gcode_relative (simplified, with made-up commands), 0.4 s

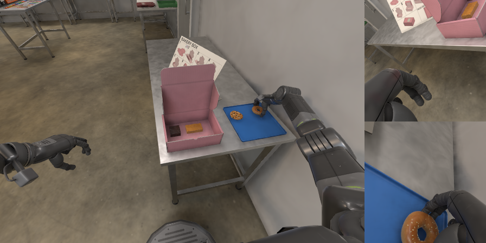R 596 -583 819, 1 -5 -100, 99 -17 2, 65, tips 15 7 124, 24 88 125, 6 87 125, -10 40 66, -21 39 59. L 387 269 952, 7 -5 -100, -81 57 -8, 41, tips 15 -19 125, 24 -75 125, 6 -75 126, -10 -40 66, -21 -40 59. Base. Head -12 46. Camera 84 -17 1400, 66 -14 -74, -21 -98 1

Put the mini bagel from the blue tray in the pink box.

T1 G91 G1 X0.0 Y0.0 Z0.0 A0.0 B0.0 C0.0 S46.7
T1 M100 (thumb) 0.5 7.7 -0.6
T1 M100 (index) -1.0 -5.7 0.0
T1 M100 (middle) 0.0 -5.7 -1.2
T1 M100 (ring) 0.2 0.0 -3.9
T1 M100 (little) 0.1 0.0 -3.2
T2 G91 G1 X0.0 Y0.0 Z0.0 A0.0 B0.0 C0.0 S41.3
